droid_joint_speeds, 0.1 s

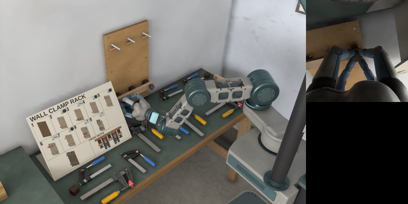R joints 14 -73 86 71 66 -39 24, 735 317 121, 97 24 -5, -8 55 83, 24, tips 0 -22 157, 23 0 158, 0 21 157, -20 0 155. Torso joints 556. Base. Camera -405 943 1119, 65 -45 -61, -57 -82 0

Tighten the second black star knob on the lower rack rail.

[0.28, -0.31, 0.13, -0.38, -0.11, 0.17, 1.49, 0.95, 0.000, 0.000, 0.000, 0.000, 0.000, 0.000, 0.000, 0.000, 0.000, 0.000, 0.000, 0.000, 0.000, 0.000, 0.000, 0.00]
